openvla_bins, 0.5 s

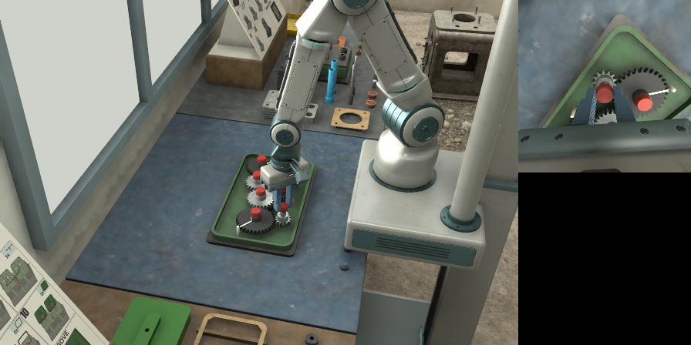R 60 79 1515, -1 80 60, -87 28 -40, 24. Base. Camera 1039, 1 -80 -60

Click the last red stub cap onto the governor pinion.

128 135 133 128 128 128 1 128 128 128
